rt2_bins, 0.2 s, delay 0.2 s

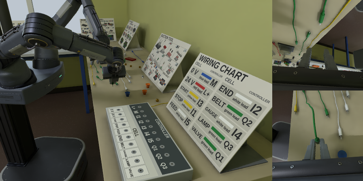R 515 -41 866, -22 61 -77, 94 34 0, 11. L 344 236 884, -41 56 -72, -77 -63 -5, 30. Base. Camera 717 -1008 1267, -7 90 -42, 100 8 0

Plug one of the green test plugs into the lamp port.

0 128 128 128 128 128 128 254 130 125 120 131 134 120 185 128 128 128
